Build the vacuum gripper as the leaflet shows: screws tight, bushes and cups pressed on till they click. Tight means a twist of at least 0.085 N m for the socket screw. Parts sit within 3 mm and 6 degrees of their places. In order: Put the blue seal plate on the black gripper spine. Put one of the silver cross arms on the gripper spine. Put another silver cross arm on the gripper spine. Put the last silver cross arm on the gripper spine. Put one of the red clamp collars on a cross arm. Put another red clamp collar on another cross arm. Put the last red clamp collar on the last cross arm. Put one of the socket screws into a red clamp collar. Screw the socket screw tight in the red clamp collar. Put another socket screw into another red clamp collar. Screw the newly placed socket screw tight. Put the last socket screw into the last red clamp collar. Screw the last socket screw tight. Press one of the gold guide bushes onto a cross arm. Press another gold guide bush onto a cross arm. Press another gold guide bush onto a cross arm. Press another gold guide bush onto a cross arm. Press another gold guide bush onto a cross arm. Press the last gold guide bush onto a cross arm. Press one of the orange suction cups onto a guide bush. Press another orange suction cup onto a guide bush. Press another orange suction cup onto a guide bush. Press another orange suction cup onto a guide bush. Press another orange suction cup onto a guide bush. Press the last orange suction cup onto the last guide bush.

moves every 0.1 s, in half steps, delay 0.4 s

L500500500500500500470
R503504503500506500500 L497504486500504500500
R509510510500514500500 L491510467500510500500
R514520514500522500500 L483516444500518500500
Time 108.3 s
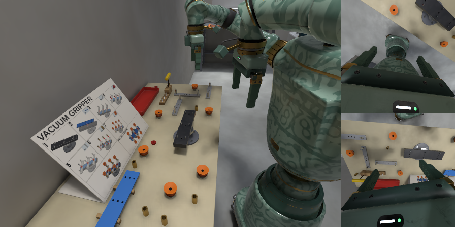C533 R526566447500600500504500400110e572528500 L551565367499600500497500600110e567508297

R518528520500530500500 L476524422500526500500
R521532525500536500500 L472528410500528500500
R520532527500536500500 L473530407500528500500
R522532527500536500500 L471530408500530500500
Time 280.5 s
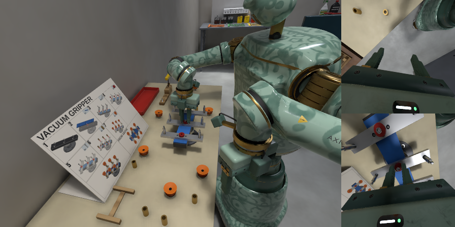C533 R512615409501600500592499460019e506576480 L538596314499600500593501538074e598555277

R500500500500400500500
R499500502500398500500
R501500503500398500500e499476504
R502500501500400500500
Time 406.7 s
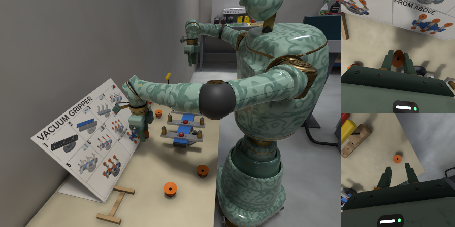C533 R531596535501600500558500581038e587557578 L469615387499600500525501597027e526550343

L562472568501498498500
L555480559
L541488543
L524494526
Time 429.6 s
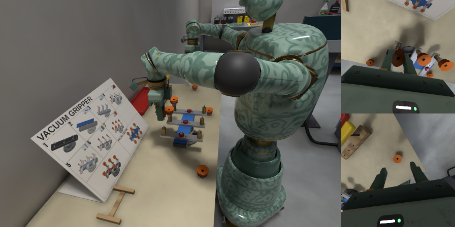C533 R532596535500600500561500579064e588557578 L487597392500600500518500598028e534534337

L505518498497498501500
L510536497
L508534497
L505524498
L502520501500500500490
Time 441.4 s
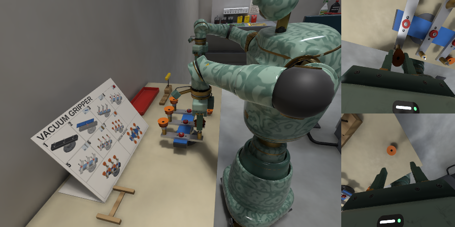C533 R543596531500600500561500579064e599557575 L523604382499600499519501598027e557537320

L501498498
L501484498500500500490
L500470500500500500490
L502464501500500500490
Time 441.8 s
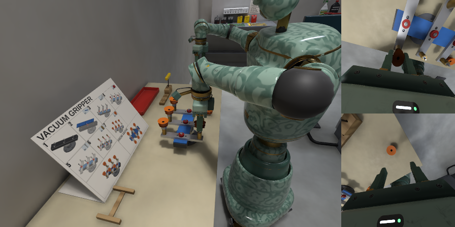C533 R543596531500600500561500579064e599557575 L523605382499600500519501598027e557538320

L497470501500500500490
L491478501501500498490
L494488500501500498490
L498496499500500500490
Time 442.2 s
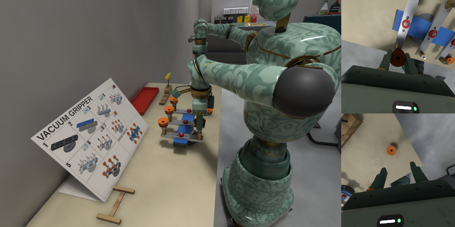C533 R543596531500600500561500579064e599557575 L522602382499600500519501598035e558536320

L500500500500500500490
L502500501
hold
hold
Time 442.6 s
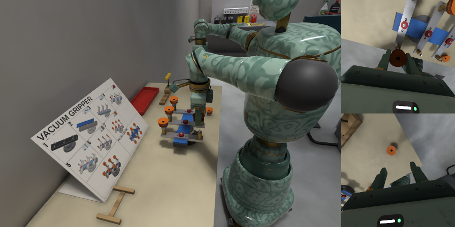C533 R543596531500600500561500579064e599557575 L521597382500600500520500598039e558534320

L505518498499500502500
L508536497
L507536498
L504526501
L502520501
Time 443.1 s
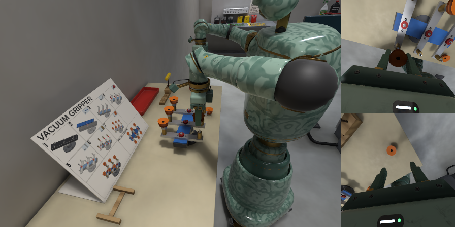C533 R543596531500600500561500579064e599557575 L521597382500600500520500598040e558534321

L500514500
L501508498
hold
hold
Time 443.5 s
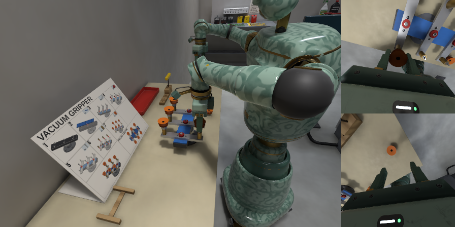C533 R543596531500600500561500579064e599557575 L522604382499600500519500598041e557538320

L500506500
L500514500
L501516498
L499520497
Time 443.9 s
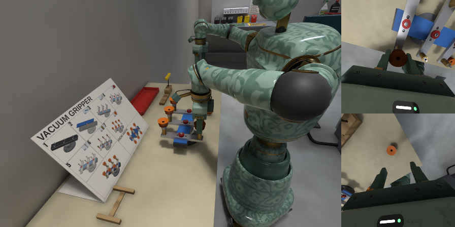C533 R543596531500600500561500579064e599557575 L522606382499600500520500598041e557539320

hold
L499522497
hold
hold
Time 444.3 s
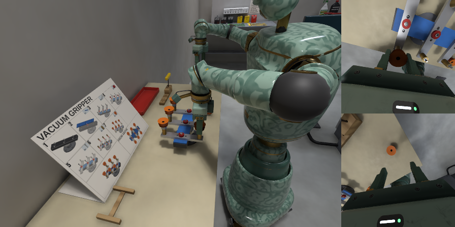C533 R544596531500600500561500579064e599557575 L523607382499600500520501598041e556539320

L499514497
L499508497
L499500497
L499496497
L499494497
hold
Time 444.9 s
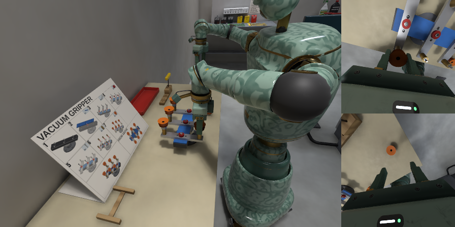C533 R544596531500600500561500579064e599557575 L523607382499600500520500598041e556539320

hold
L499494497500500500523
hold
L501496498
hold
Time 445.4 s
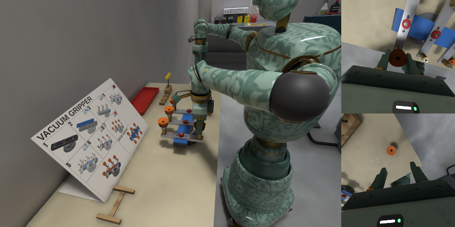C533 R543596531500600500561500579064e599557575 L523607382499600500520500598041e556539320

L502488501
L502468501
L507452505
L516444515501502498500
